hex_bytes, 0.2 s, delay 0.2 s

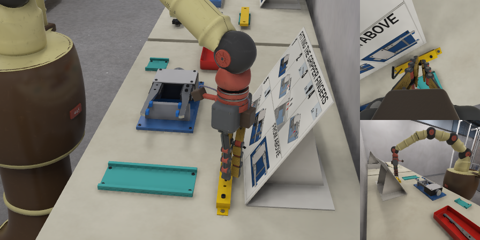R 100 628 861, 0 100 0, -52 0 -85, 8. Base. Camera 691, -1 50 86, 100 1 0

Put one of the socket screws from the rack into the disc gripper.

7D48117A57FF804798F1E800800800
